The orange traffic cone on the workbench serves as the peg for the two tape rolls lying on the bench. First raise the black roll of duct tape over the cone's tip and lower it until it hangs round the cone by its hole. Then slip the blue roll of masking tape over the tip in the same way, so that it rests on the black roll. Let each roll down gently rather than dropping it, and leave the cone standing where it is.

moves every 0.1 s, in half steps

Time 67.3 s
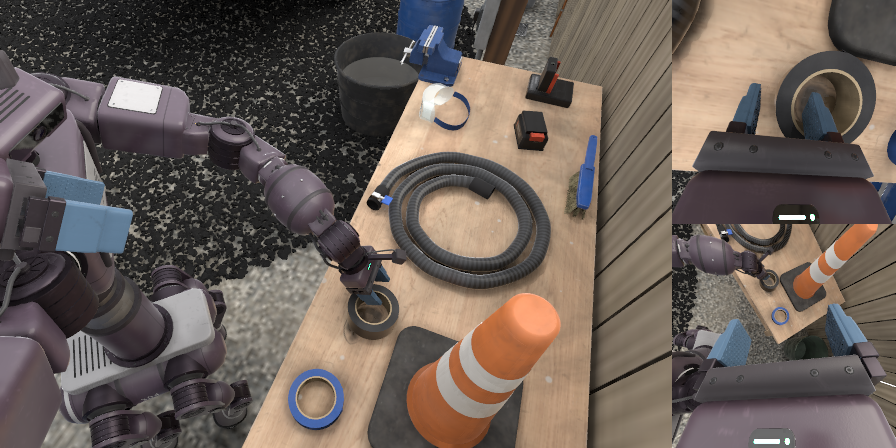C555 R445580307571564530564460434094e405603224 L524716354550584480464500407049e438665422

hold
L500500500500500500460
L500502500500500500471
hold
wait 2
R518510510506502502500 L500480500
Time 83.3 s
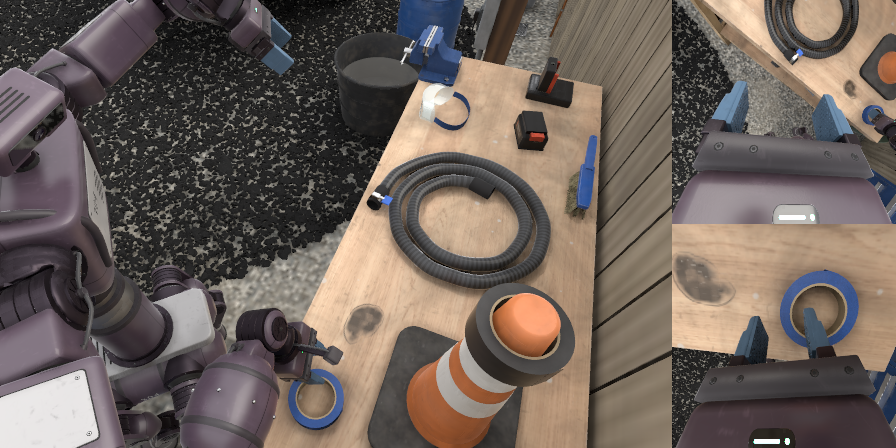C555 R491709309549587493486500401046e442654230 L473618435566574507511500401080e398617498

R517540496
R512542495
R505540497
R501536498
R500520500
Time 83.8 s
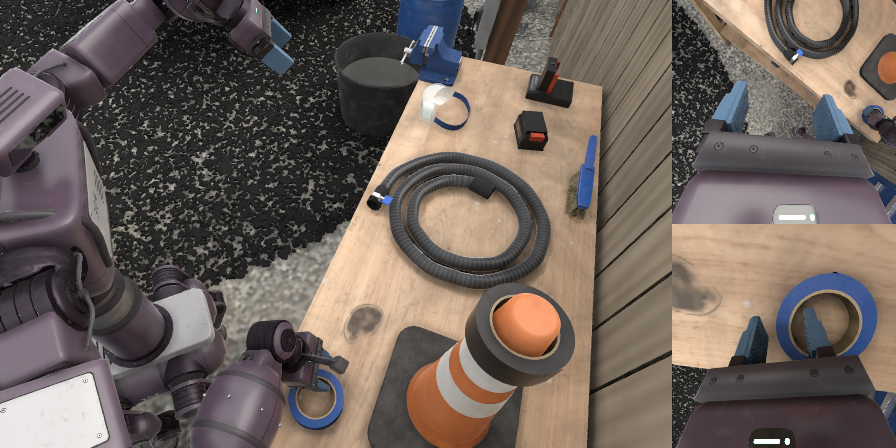C555 R493719308549587493486500401046e441661231 L473618435566574507511500401080e398617498

hold
R500500500
R500500500500500500460
R500500500500500500460
R500500500500500500460
hold
R500500500500500500460
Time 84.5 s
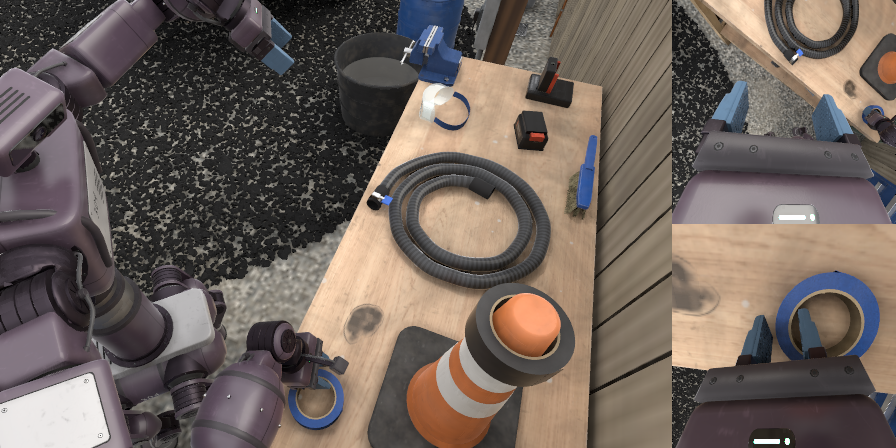C555 R493719308549587493486500401027e441662231 L473618435566574507511500401080e398617498

R500500500500500500473
hold
hold
hold
hold
R500478500
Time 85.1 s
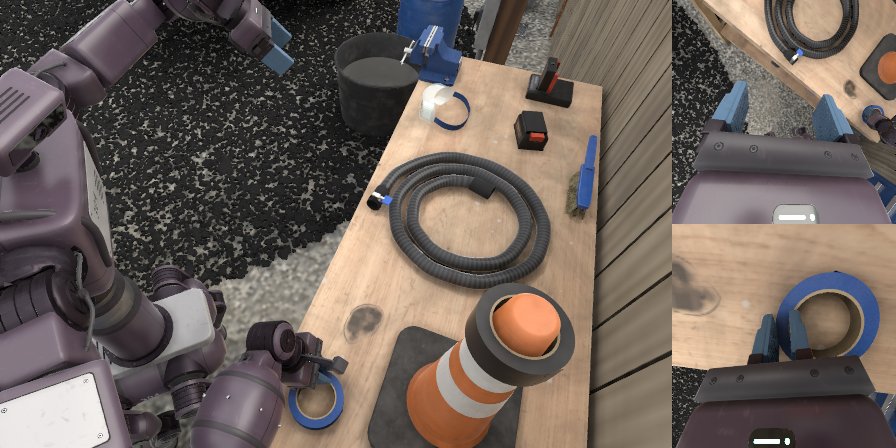C555 R493719308550587493486500401017e441662231 L473618435566574507511500401080e398617498

R503452500
R507420501e512434495
R510404501500498500500e511422496
R518392500500496500500
R521390500
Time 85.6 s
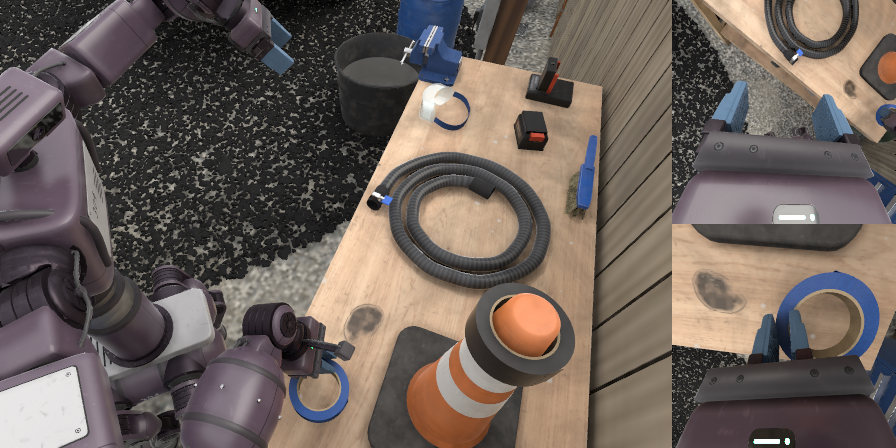C555 R496696308550587494488500401017e443647230 L473618435566574508511500401080e398617498

R528388501500496500500
R531390501498494499500
R533390499498494499500
R533390499500494500500
R533390502500494500500
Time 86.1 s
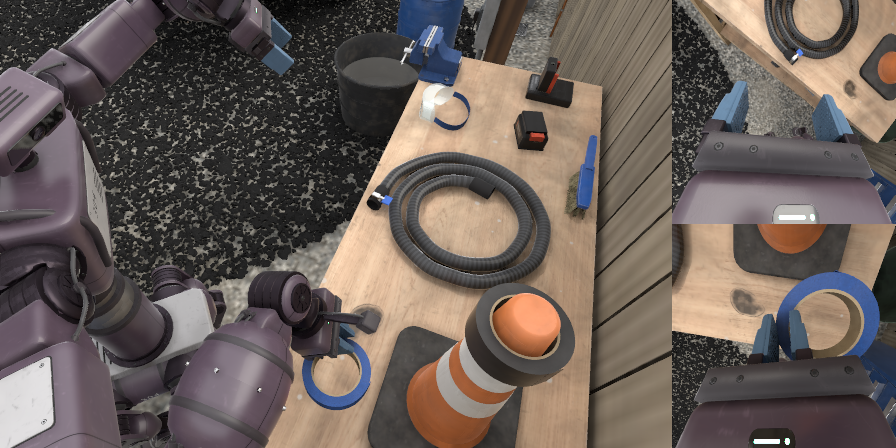C555 R504668308550587496493500400017e443630231 L473618435566574508511500401080e398617498

R533392502500494500500
R531392501500494500500
R533390499
R531390501498496499500
R533392502498494499500
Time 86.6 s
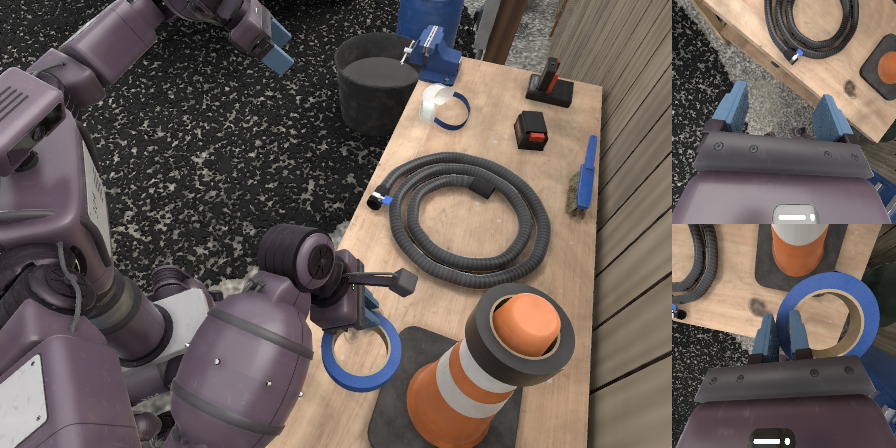C555 R512640308550587499497500400016e449626235 L473618435566574508511500401080e398617498

R534392500500494500500
R533390499500494500500
R533390499500494500500
R536392502498494499500 L500500500
R548400502498494499500e547470556
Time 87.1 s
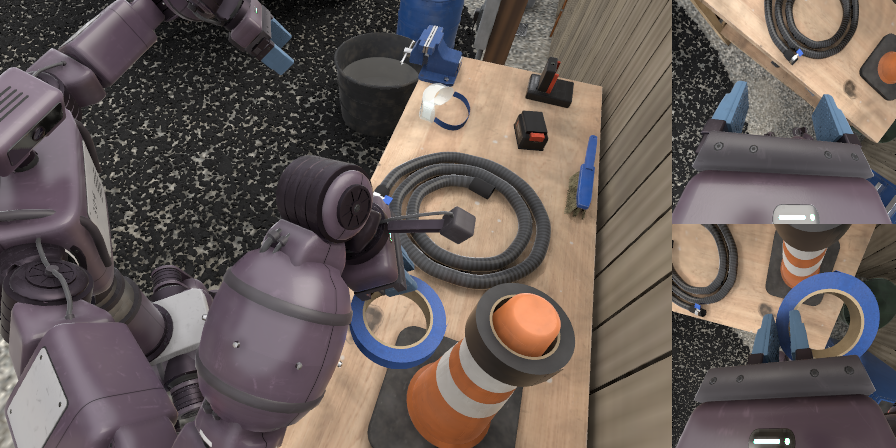C555 R520611308550587501503500400016e461624246 L473618435566574508511500401080e398617498

R565412501500494500500e533454550
R585430499501494498500e526442549
R598450497500494497500e522444548
R606474496500494497500e525462551 Le503504500
R608494498500494497500e531482556
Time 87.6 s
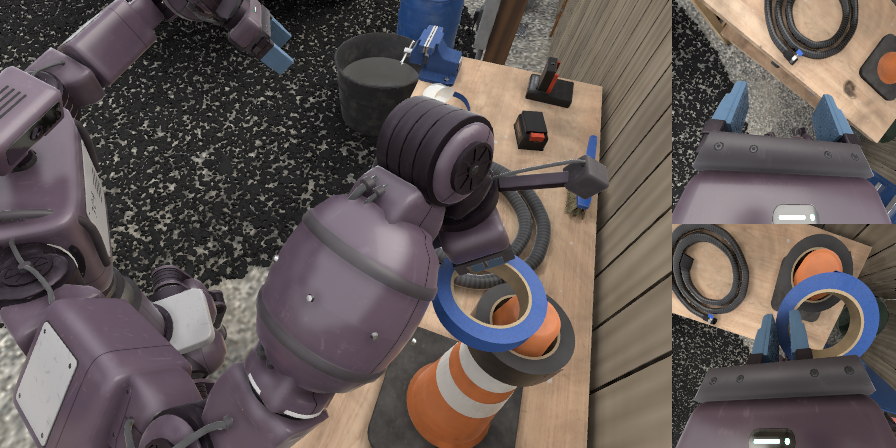C555 R543597307549587505509500400017e469612259 L473618435566574508511500401080e398617498

R595508500500494497500 Le503502500
R574506500e524496542
R541506496
R520500499
hold
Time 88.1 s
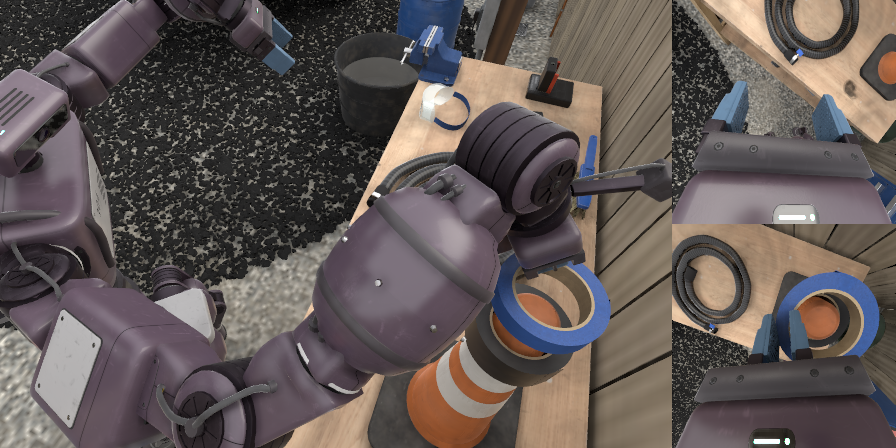C555 R557599307550586506512500401017e474611269 L473618436566574508511500401080e398618498

R497500497500500500500
R500502500
hold
hold
hold
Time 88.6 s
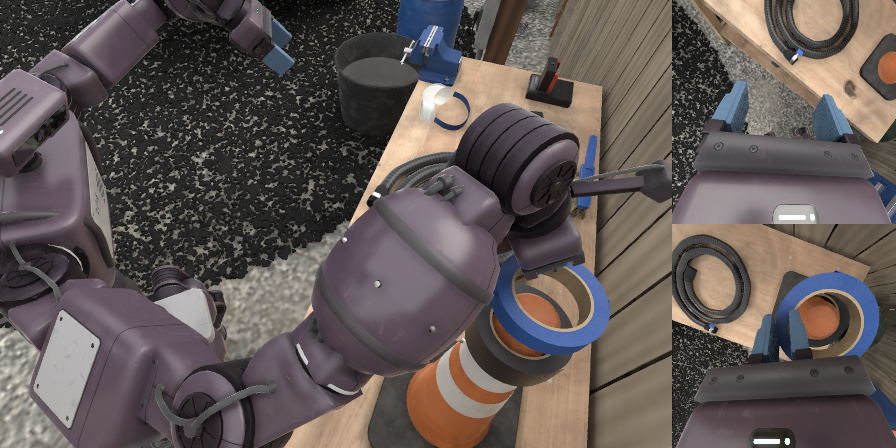C555 R556599307550587506512500401017e474611269 L473618435566574507511500401080e398618498

R498498499
R498500499
hold
R498498499
hold
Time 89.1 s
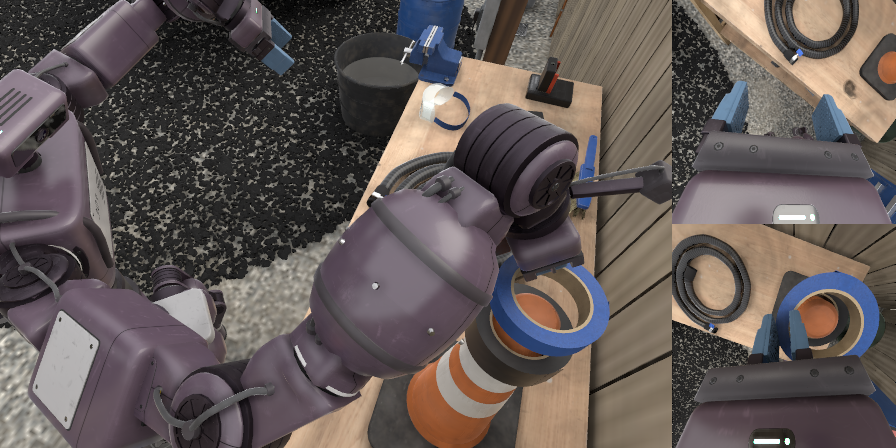C555 R556599307550587506512500401017e474611268 L473618435566574507511500401080e398618498

hold
R499520502
R496538502
R497546500
R498540499
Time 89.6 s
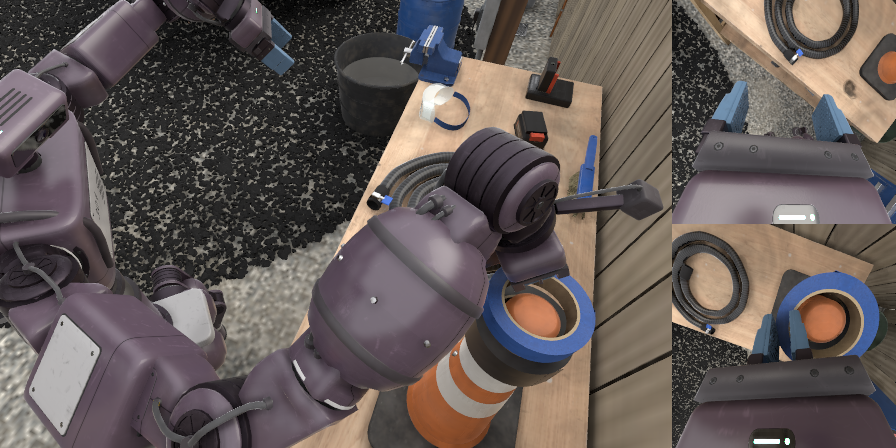C555 R556606307550587506511500401017e473614265 L473618435566574507511500401080e398618498

R499532502
R499524502
R500520500
R498516499
R500510500
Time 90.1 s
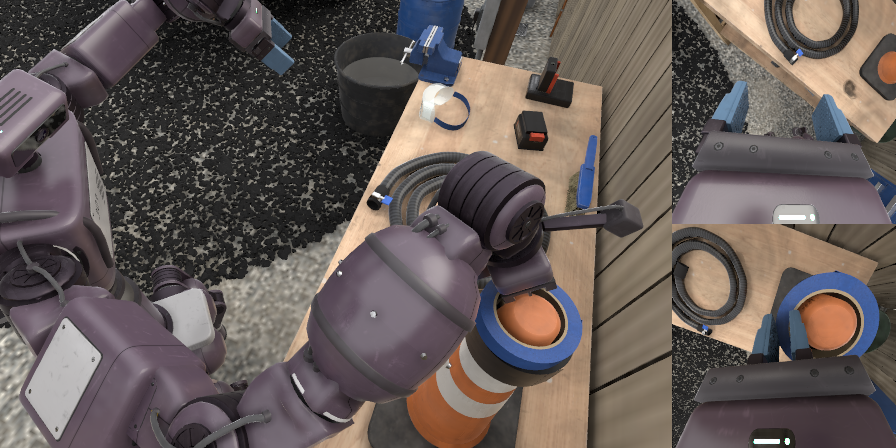C555 R556612307550587506512500401016e472617262 L473618435566574507511500401080e398618498

R500502500
hold
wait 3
R502500501
hold
hold
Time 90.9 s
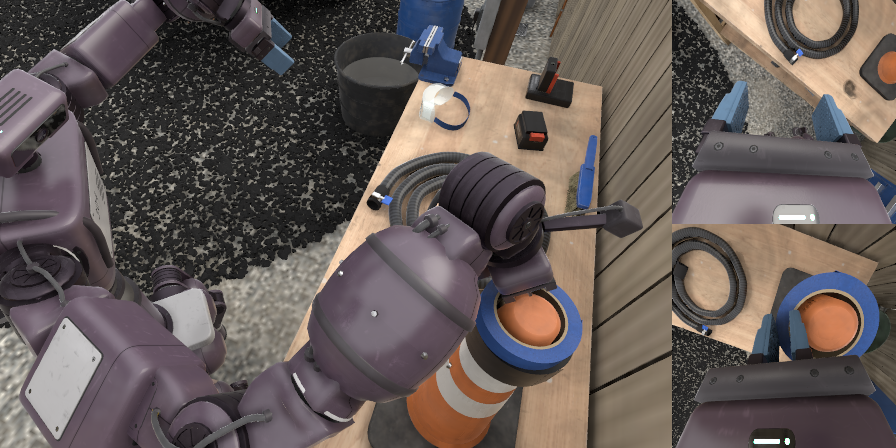C555 R556612307550587506512500401016e472617262 L473618435566574507511500401080e398618498

hold
R500500500500500500515
R500500500500500500507
hold
hold
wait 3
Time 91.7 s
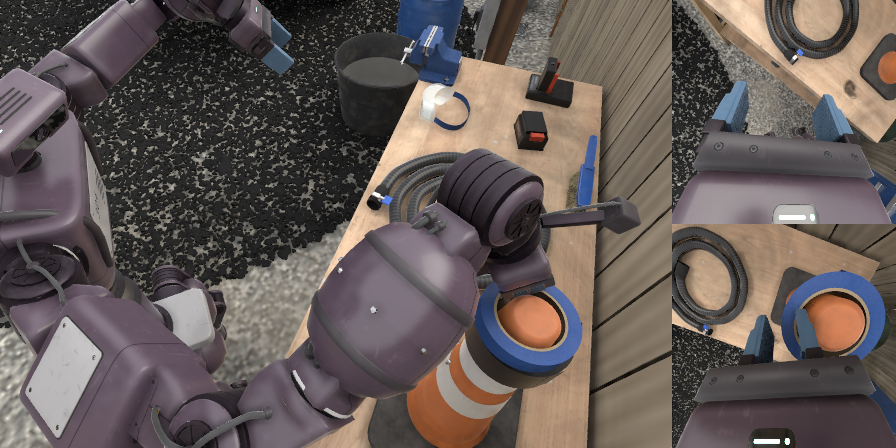C555 R556611308550587506512500401030e472617263 L473618436566574507511500401080e398618498

hold
hold
hold
R500494494
R498482496
R493460496
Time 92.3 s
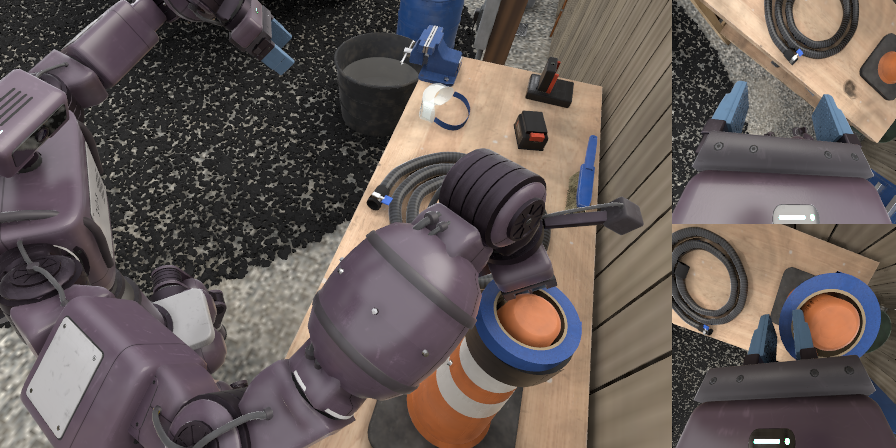C555 R556610308549587506512500401023e473617263 L473618435566574507511500401080e398618498

R483440496
R457438495498500499518
R427454493500500497500
R403472487500500497538
R390482484501500496500
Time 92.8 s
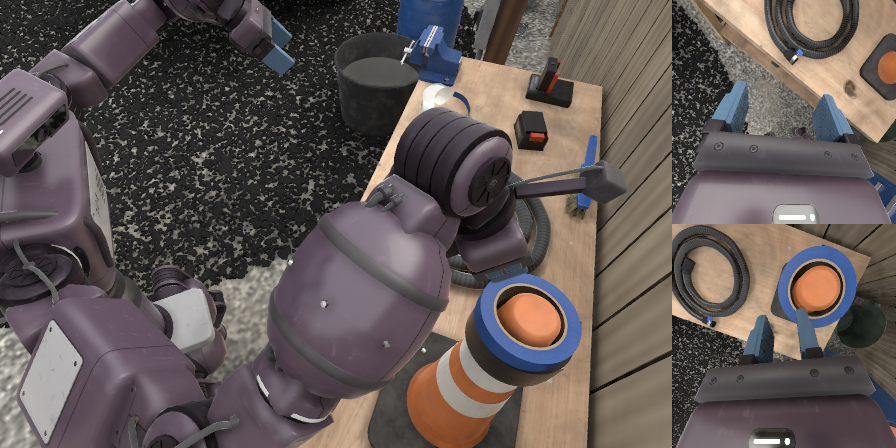C555 R542598306551586506512500401038e468612258 L473618436566574507511500401080e398618498

R388488486500500497540
R393490487501500498528
R404492489501500498523
R423496489
R450498494
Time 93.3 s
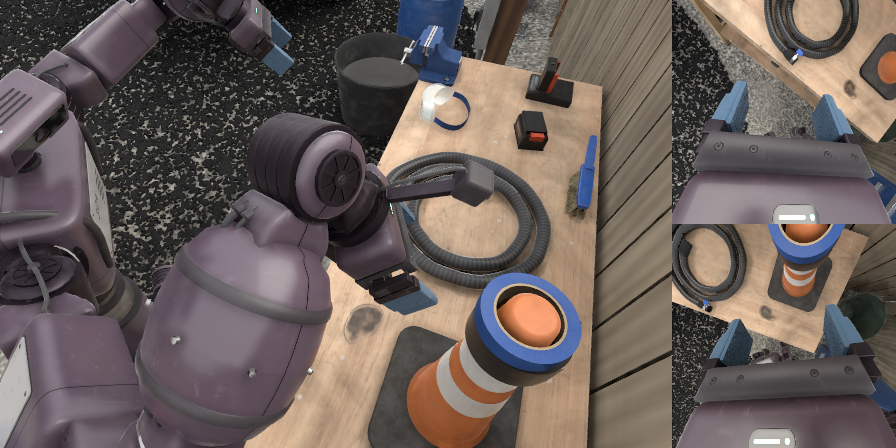C555 R517595303554584506511500401089e453610243 L473618435566574507511500401080e398618498

R479500497500500500500
hold
R500500500
hold
hold
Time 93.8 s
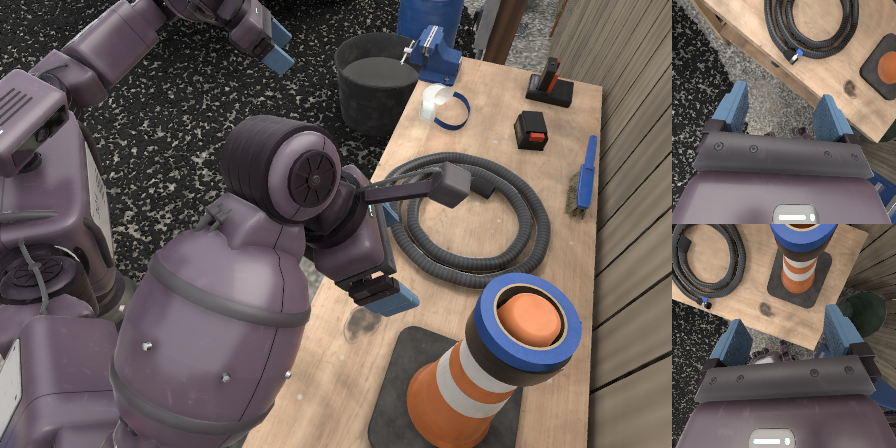C555 R514595303554584506511500401089e451609242 L473618435566574507511500401080e398618498

hold
hold
hold
hold
hold
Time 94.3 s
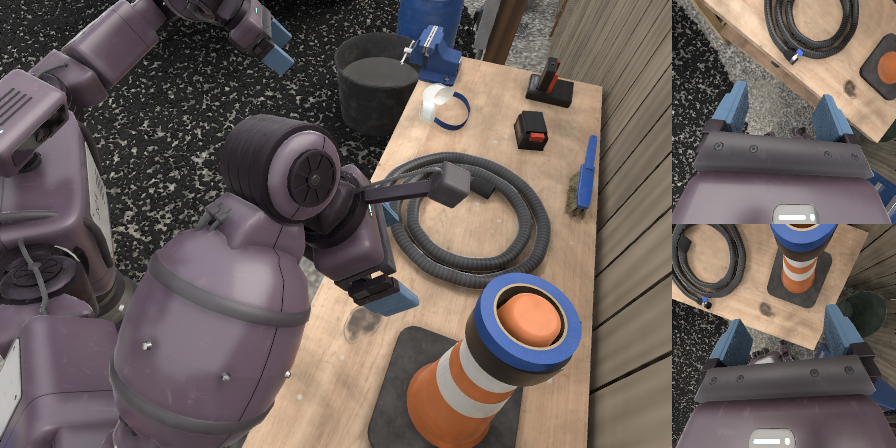C555 R514595303554584506511500401089e451609242 L473618435566574507511500401080e398618498

hold
hold
hold
hold
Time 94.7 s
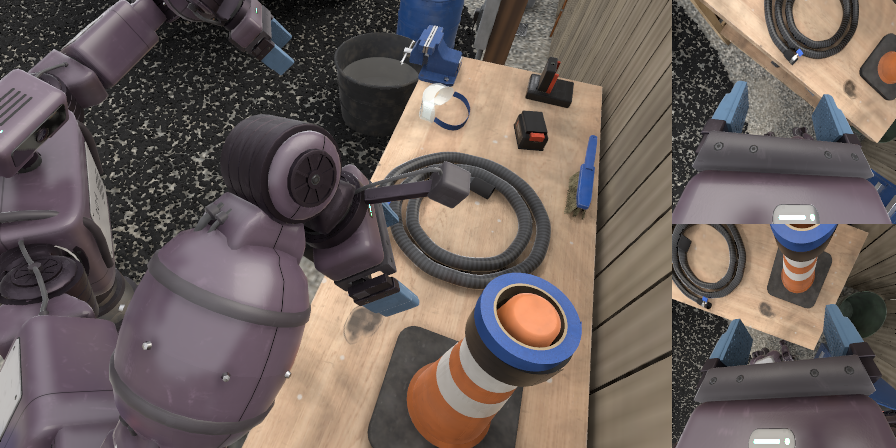C555 R514595303554584506511500401089e451609242 L473618435566574507511500401080e398618498

hold
hold
hold
hold
hold
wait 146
done
